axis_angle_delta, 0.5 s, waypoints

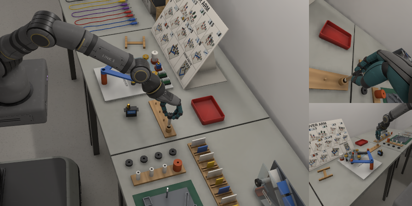R 606 -195 90, 0 0 -100, 94 -34 0, 12, tips 13 27 104, 19 50 105, 4 53 105. Camera 353 -1159 1134, 14 69 -71, 99 -16 4

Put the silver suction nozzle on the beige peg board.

position: -0.2 0.0 -1.2; rotation: 0.29 0.06 0.95 0.5; gripper: 0.0; thumb: 0.2 1.5 -0.5; index: -0.1 -0.8 -0.3; middle: 0.0 -0.7 -0.3
